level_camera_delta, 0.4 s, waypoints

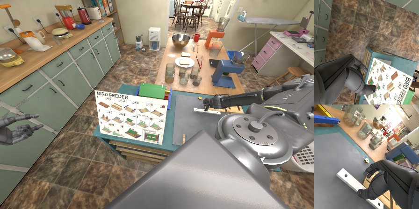R 353 620 458, 4 100 0, 16 0 99, 39, tips 12 14 104, 20 66 106, 5 66 105, -8 34 55, -18 33 50. L -425 329 179, 60 40 69, 32 -91 25, 25, tips 13 -13 105, 13 -66 106, 6 -37 62, -8 -34 56, -18 -33 50. Base. Head -35 52. Camera 684, 0 79 62, 100 0 0

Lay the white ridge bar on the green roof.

R498520502500500499501t500499500i500499500m500500500r500500500l500500499 L500500500501499499501t500500500i500500500m500500500r500500499l500500500 B500500501 E501500
